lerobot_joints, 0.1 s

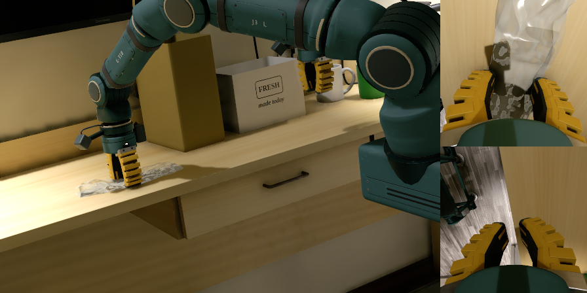R joints -52 58 -52 96 30 50 84, 559 -30 122, 0 0 -100, 100 0 0, 18. L joints 23 58 -1 61 -22 55 80, 651 423 13, 0 0 -100, 100 2 0, 47. Torso joints 21. Camera -754 952 444, 85 -46 -26, -50 -85 -14
{"right_j1.pos": -51.7, "right_j2.pos": 58.0, "right_j3.pos": -51.6, "right_j4.pos": 96.2, "right_j5.pos": 30.0, "right_j6.pos": 49.6, "right_j7.pos": 84.0, "right_grip.pos": 20, "left_j1.pos": 22.6, "left_j2.pos": 58.3, "left_j3.pos": -0.6, "left_j4.pos": 60.8, "left_j5.pos": -22.1, "left_j6.pos": 54.8, "left_j7.pos": 79.9, "left_grip.pos": 54, "t1.pos": 21.4}

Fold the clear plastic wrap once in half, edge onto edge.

{"right_j1.pos": -51.7, "right_j2.pos": 58.1, "right_j3.pos": -51.6, "right_j4.pos": 96.0, "right_j5.pos": 30.0, "right_j6.pos": 49.7, "right_j7.pos": 84.0, "right_grip.pos": 18, "left_j1.pos": 23.1, "left_j2.pos": 59.0, "left_j3.pos": -0.6, "left_j4.pos": 59.7, "left_j5.pos": -22.0, "left_j6.pos": 55.1, "left_j7.pos": 79.2, "left_grip.pos": 52, "t1.pos": 21.3}
